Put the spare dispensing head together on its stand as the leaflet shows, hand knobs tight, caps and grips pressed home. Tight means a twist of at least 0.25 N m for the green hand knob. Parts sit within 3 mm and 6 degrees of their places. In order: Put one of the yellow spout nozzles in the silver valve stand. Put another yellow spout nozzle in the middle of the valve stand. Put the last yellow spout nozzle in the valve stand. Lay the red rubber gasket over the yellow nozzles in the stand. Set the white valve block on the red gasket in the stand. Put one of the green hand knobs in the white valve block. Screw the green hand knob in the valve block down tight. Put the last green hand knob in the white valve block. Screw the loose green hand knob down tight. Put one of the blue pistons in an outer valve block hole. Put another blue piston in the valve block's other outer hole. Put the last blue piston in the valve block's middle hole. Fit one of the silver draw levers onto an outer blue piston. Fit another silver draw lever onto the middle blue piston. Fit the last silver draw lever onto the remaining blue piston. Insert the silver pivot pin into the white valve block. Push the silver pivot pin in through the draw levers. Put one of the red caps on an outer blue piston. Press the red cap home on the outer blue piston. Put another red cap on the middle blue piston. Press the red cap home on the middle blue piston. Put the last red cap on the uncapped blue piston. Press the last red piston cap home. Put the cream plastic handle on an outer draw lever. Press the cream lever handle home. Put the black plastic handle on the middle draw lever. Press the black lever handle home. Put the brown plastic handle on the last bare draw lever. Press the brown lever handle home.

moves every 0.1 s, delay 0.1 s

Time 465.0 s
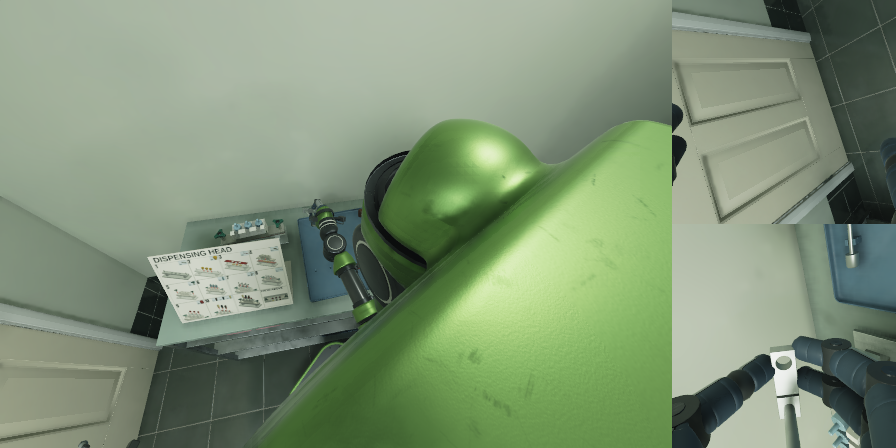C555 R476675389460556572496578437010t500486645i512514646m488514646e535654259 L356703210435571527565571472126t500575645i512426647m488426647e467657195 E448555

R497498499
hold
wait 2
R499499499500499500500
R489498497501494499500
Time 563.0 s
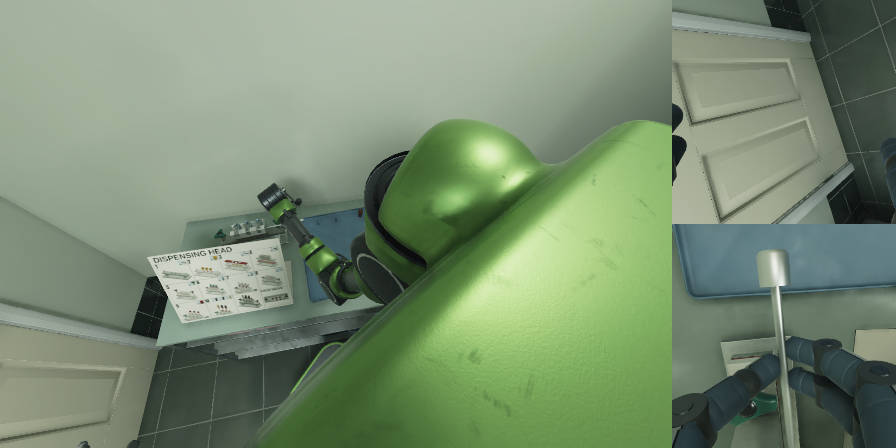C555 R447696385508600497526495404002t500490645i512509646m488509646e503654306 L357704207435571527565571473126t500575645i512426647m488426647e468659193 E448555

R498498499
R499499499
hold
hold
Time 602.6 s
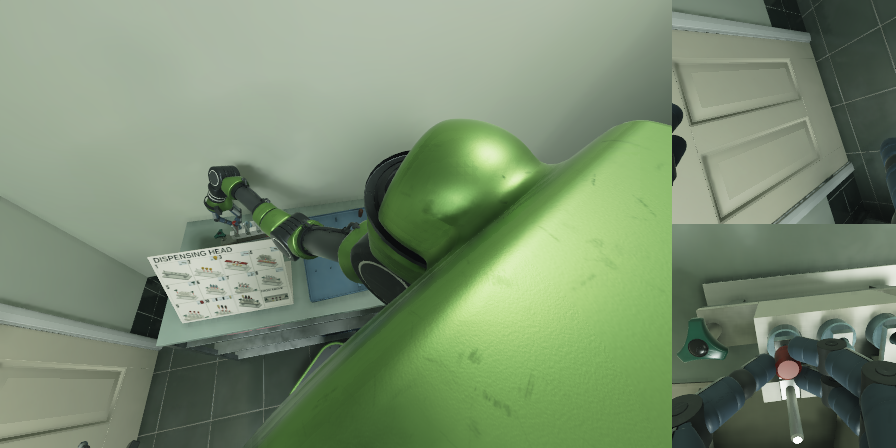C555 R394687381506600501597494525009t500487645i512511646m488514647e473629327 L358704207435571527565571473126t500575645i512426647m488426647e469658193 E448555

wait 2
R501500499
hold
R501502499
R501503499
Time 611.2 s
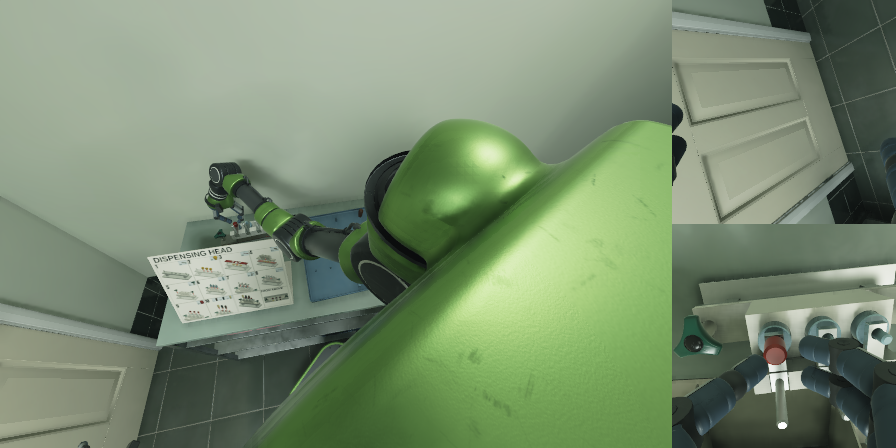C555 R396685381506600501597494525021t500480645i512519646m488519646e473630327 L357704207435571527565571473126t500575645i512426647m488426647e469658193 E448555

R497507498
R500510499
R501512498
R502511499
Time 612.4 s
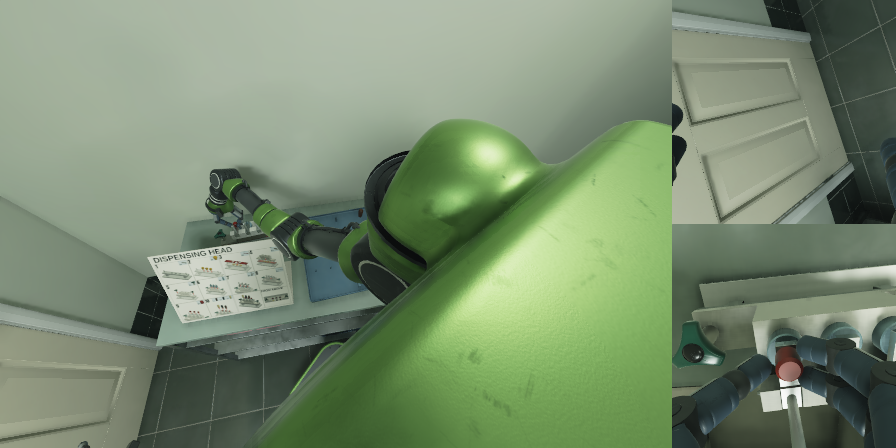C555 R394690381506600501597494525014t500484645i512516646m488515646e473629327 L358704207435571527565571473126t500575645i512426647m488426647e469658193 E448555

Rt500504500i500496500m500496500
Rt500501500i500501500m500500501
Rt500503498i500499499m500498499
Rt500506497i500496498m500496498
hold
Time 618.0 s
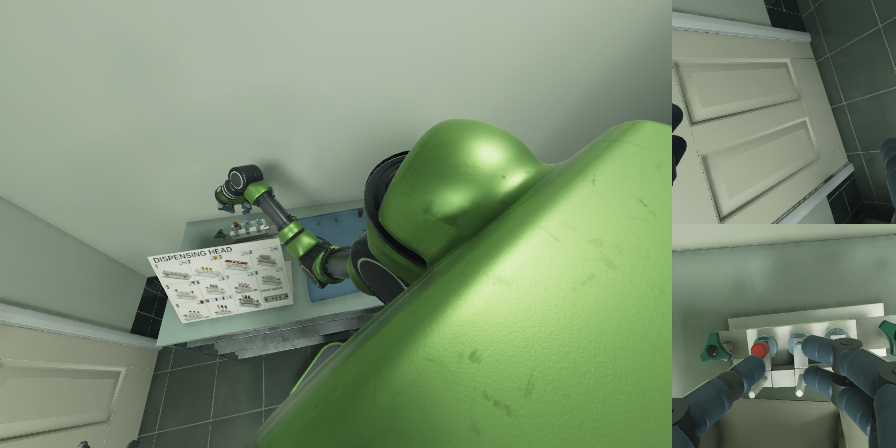C555 R409670384482594528596512524024t500479645i512520646m488520647e493648314 L357704207435571527565571473126t500575645i512426647m488426647e468659194 E448555

R560503514505503499500
R561506511505502498500
R560508507505502497500
R558510503504502496500
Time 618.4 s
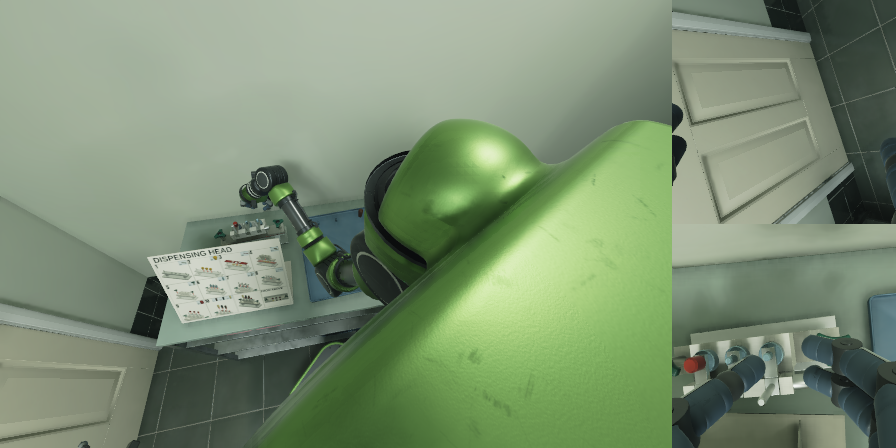C555 R429672389484593534597509522024t500479645i512520646m488520647e503653309 L357704207435571527565571473126t500575645i512426647m488426647e468659193 E448555

R557511500503502496500
R557512497502501495500
R556513495502501495500
R556513494501501494500
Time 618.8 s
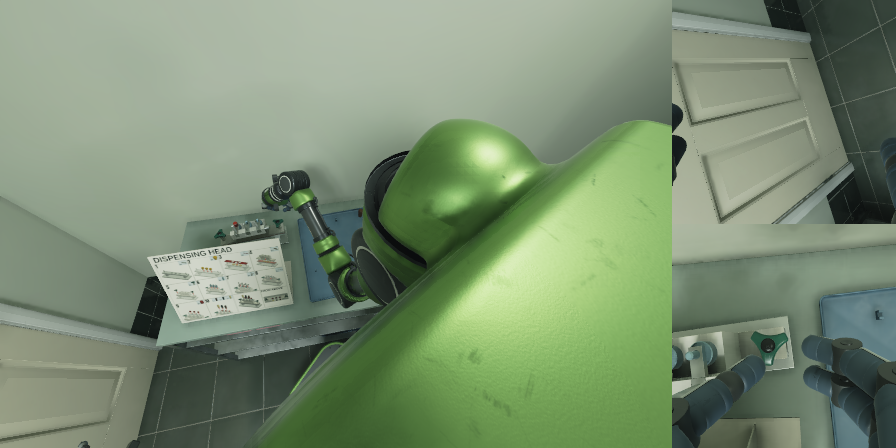C555 R447676389488592537598504521024t500479645i512520646m488520647e512656302 L357704207435571527565571473126t500575645i512426647m488426647e468659193 E448555

R557513494501501494500
R558513494500501494500
R558513494500502494500
R557513494499502495500
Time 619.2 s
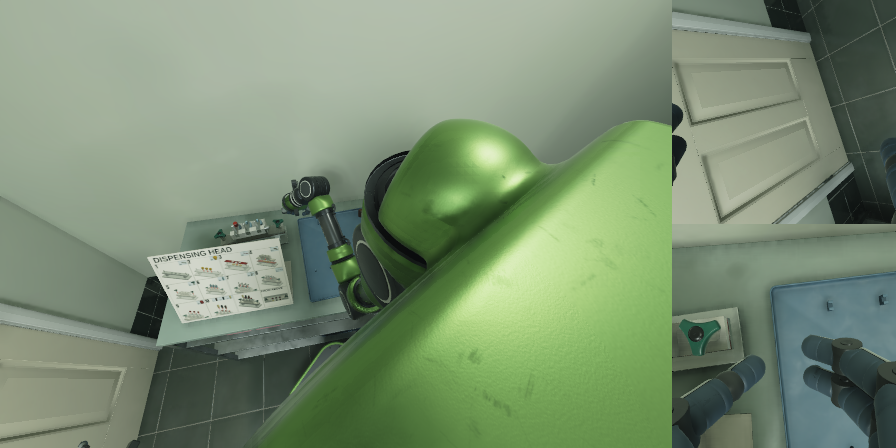C555 R466679389495592538598498519024t500479645i512520646m488520647e518657296 L356703210435571527565571472126t500575645i512426647m488426647e467657195 E448555

R556514492498502495500
R555515490498502495500
R555518486497503495500
R554520483496503495500
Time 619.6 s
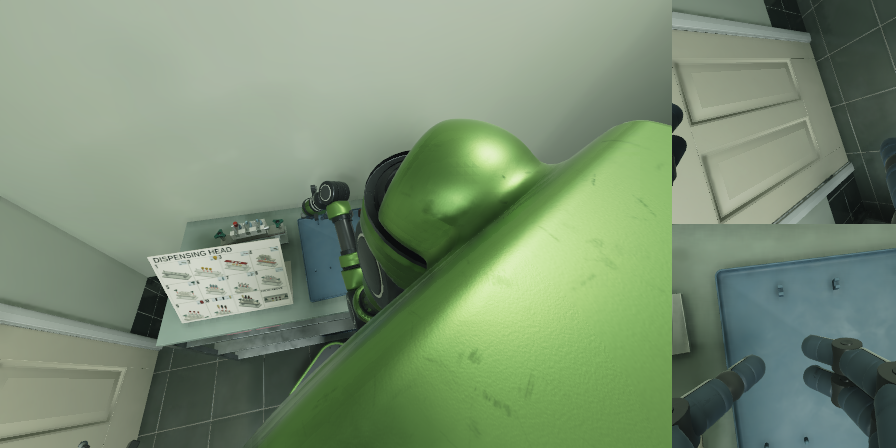C555 R484684386500593536598493517024t500479645i512520646m488520647e522658289 L356703210435571527565571472126t500575645i512426647m488426647e467657195 E448555

R552521480495503495500
R550522477495503496500
R549523475494503496500
R549523474494504497500
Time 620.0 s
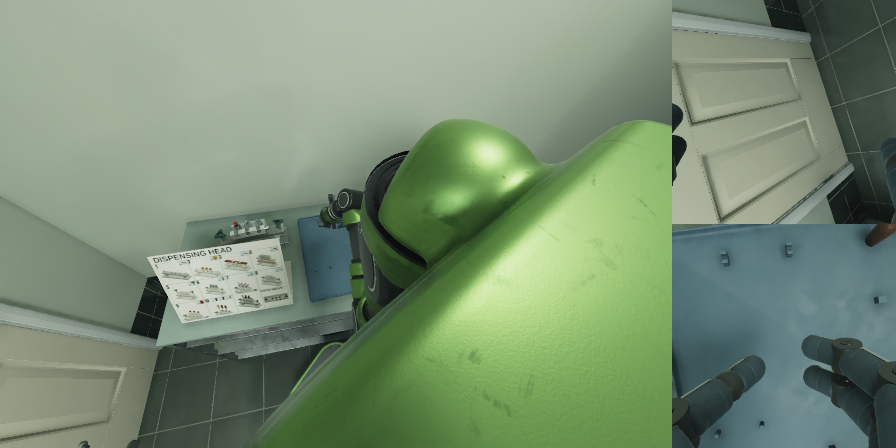C555 R501692379505595531598490514024t500479645i512520646m488520647e523658281 L356703210435571527565571472126t500575645i512426647m488426647e467657195 E448555

R548523474493505498500
R548523474493506499500
R547522475493507499500
R547522475493509499500
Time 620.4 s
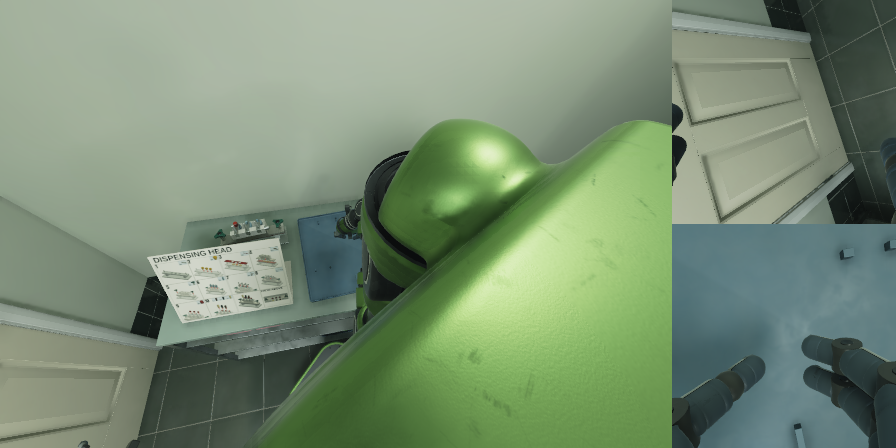C555 R517699371508597523599490509024t500479645i512520646m488520647e523658275 L356703210435571527565571472126t500575645i512426647m488426647e467657195 E448555

R547523475493510500500
R547525474492511501500
R547526476492512502500
R544528478491512503500
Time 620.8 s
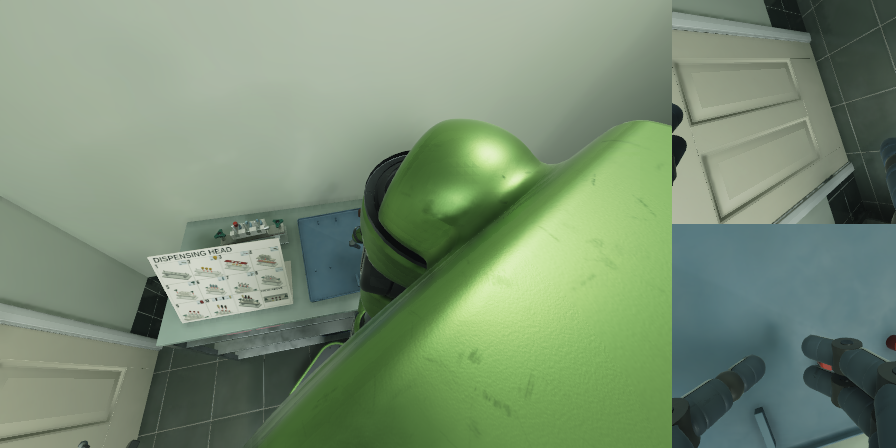C555 R532707363509599514600491498024t500479645i512520646m488520647e520657272 L356703210435571527565571472126t500575645i512426647m488426647e467657195 E448555

R533530483491510503500
R519531489490506503500
R508526494492503502500
R503519497494501502500
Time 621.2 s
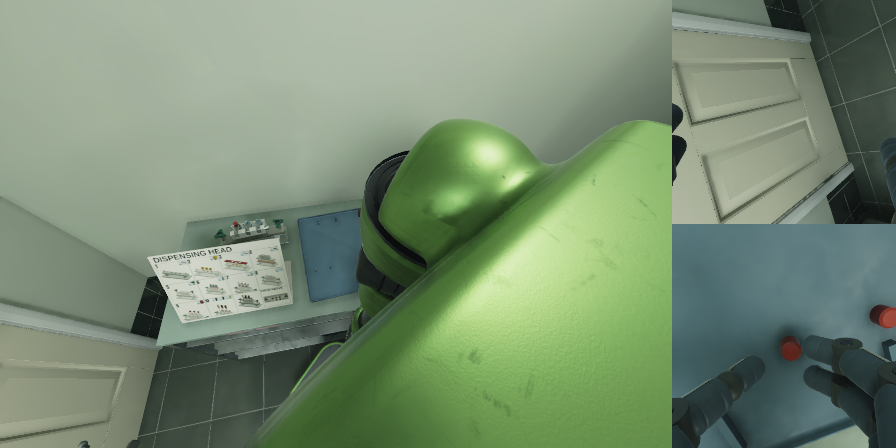C555 R540717358506600503599494490024t500479645i512520646m488520647e520658276 L356703210435571527565571472126t500575645i512426647m488426647e467657195 E448555

R501511498
hold
hold
hold
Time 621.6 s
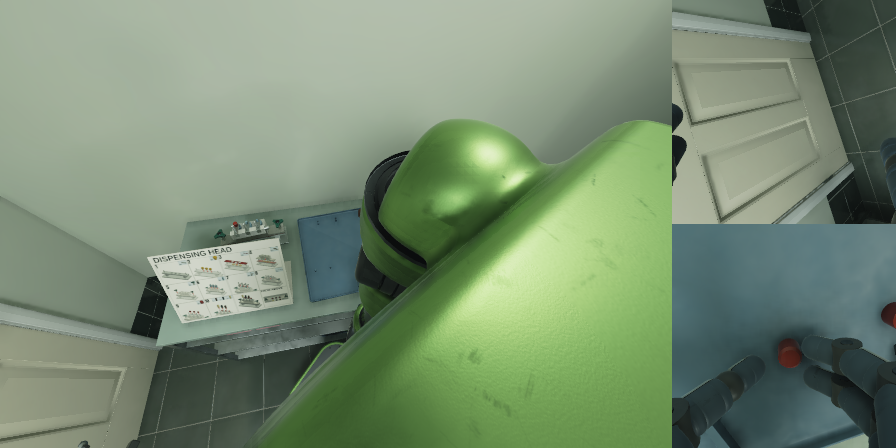C555 R540720357505600500599495490024t500479645i512520646m488520647e521658277 L356703210435571527565571472126t500575645i512426647m488426647e467657195 E448555

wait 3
R500500500
hold
hold
R501501499
R502502499
R503503499
R503504499
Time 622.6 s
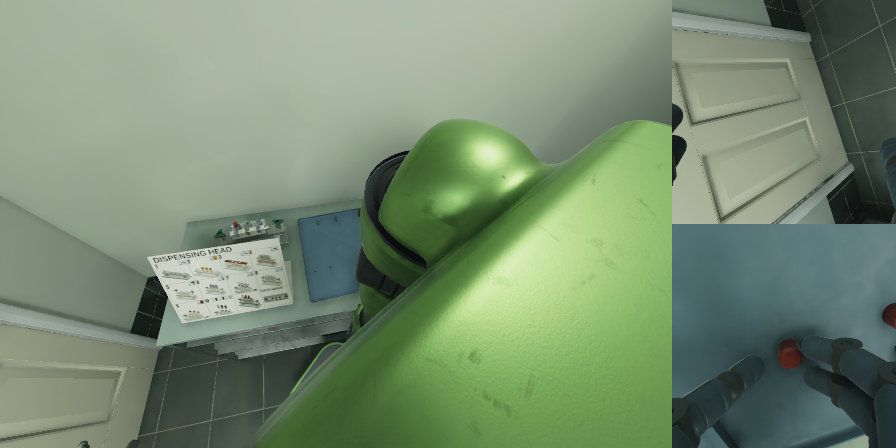C555 R540721358505600500599495490024t500479645i512520646m488520647e521658277 L356703210435571527565571472126t500575645i512426647m488426647e467657195 E448555

R502506499
R501507498499500499500
R501507499
R501506499
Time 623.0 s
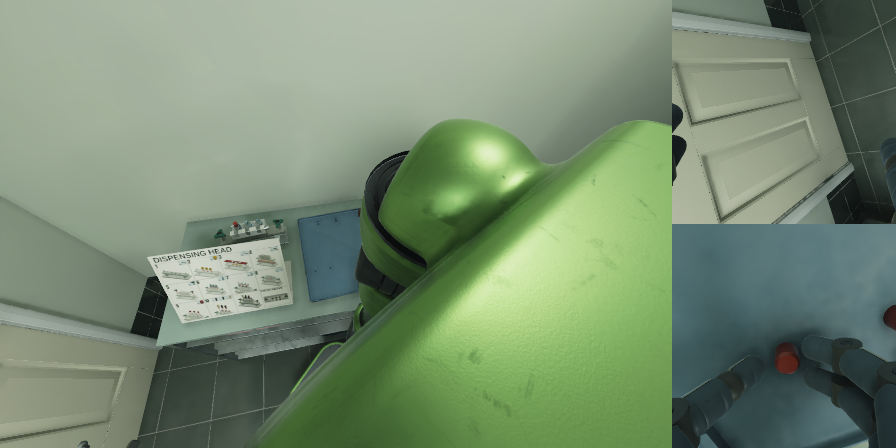C555 R541723357505600499599495490024t500479645i512520646m488520647e521658277 L356703210435571527565571472126t500575645i512426647m488426647e467657195 E448555

R501505499500500500500
hold
R501502499
hold
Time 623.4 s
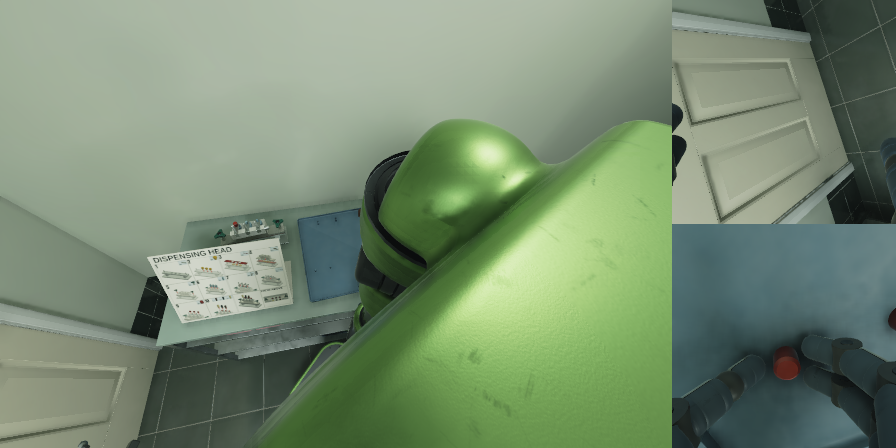C555 R541724357506600499599494490024t500479645i512520646m488520647e521658278 L356703210435571527565571472126t500575645i512426647m488426647e467657195 E448555

hold
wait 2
Rt500508500i500493500m500495500
Rt500510500i500490500
Rt500504500i500496500m500495500
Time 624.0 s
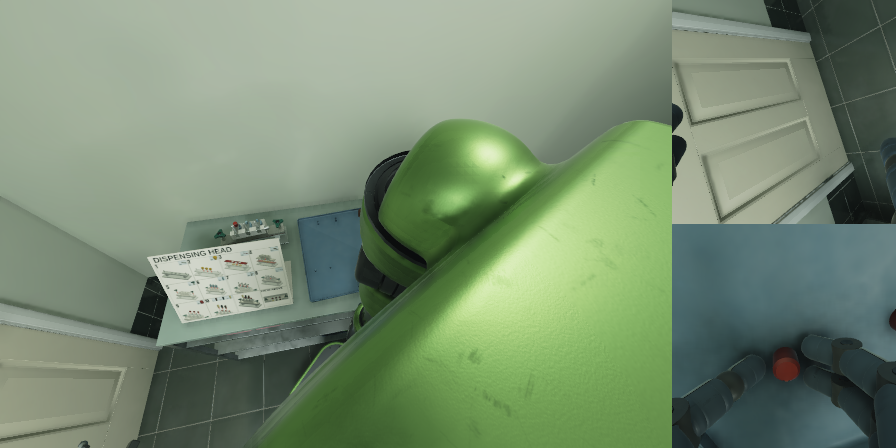C555 R541724357506600499599494490019t500482645i512518646m488518647e521658278 L356703210435571527565571472126t500575645i512426647m488426647e467657195 E448555

Rt500504500i500495500m500495500
Rt500500501m500495500
Rt500503499i500498499m500498499
Rt500506497i500497498m500497498
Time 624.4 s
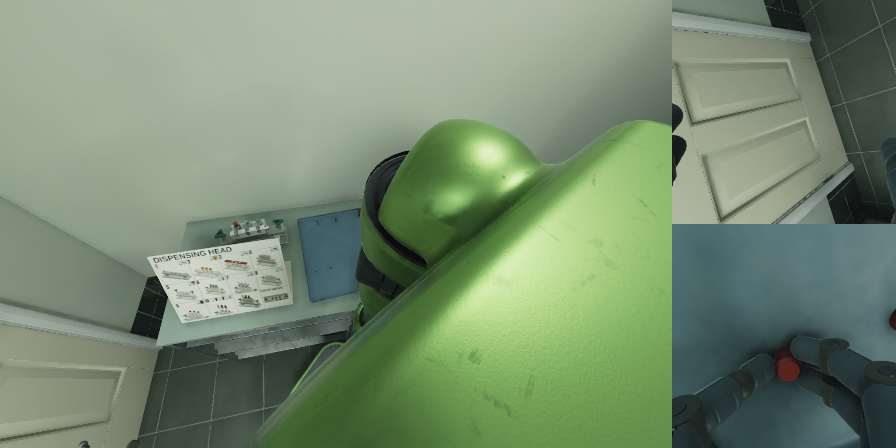C555 R541724357506600499599494490011t500485646i512512647m488514647e521658278 L356703210435571527565571472126t500575645i512426647m488426647e467657195 E448555

Ri500498499
Rt500506498i500496499m500495498
Rm500494498
Rm500493498
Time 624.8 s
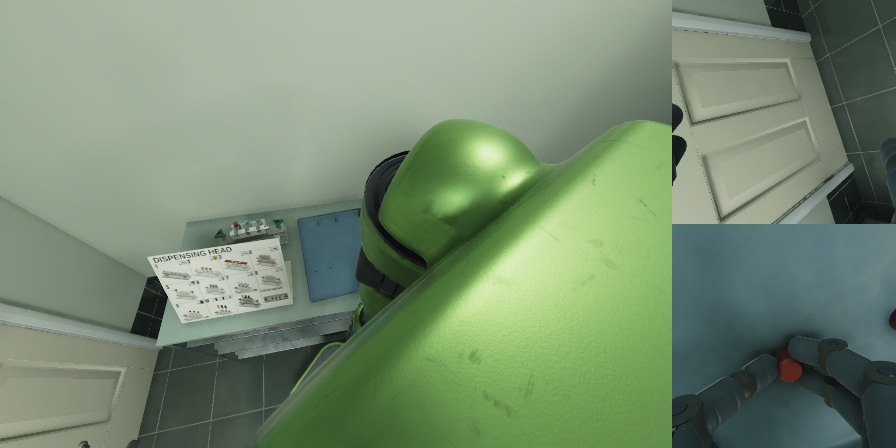C555 R541724357506600499599494490008t500488644i512511646m488515647e521658278 L356703210435571527565571472126t500575645i512426647m488426647e467657195 E448555

Ri500498500
Ri500499500
hold
R500499499t500503499i500501500m500495498
